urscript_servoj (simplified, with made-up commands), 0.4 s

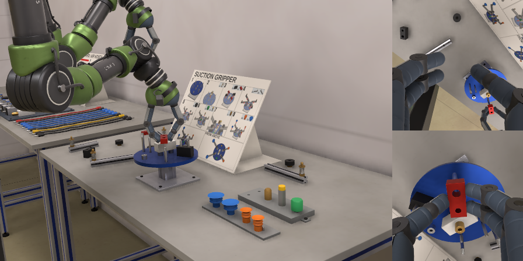R joints -45 -5 106 -32 -81 -121, 393 12 152, -3 2 -100, -96 26 3, 15, tips 0 -17 145, 12 15 146, -12 15 146. L joints 30 4 131 39 -111 137, 427 349 348, 0 0 -100, 82 -57 0, 30, tips 0 24 145, 12 -23 146, -12 -23 147. Torso joints 833. Base. Camera 73 -1235 490, 31 92 -25, 94 -33 -5
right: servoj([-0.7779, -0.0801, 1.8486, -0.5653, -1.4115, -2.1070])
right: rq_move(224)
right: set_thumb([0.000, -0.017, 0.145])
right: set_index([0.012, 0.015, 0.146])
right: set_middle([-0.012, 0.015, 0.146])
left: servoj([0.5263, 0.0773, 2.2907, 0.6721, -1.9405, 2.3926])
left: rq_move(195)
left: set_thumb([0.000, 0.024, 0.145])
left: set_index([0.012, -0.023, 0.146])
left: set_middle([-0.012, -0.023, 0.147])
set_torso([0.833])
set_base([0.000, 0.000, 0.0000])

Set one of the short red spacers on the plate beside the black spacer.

right: servoj([-0.7882, -0.0760, 1.8291, -0.5860, -1.4037, -2.1001])
right: rq_move(255)
right: set_thumb([0.000, -0.006, 0.142])
right: set_index([0.012, 0.007, 0.143])
right: set_middle([-0.012, 0.006, 0.143])
left: rq_move(194)
set_base([0.000, 0.000, -0.0002])
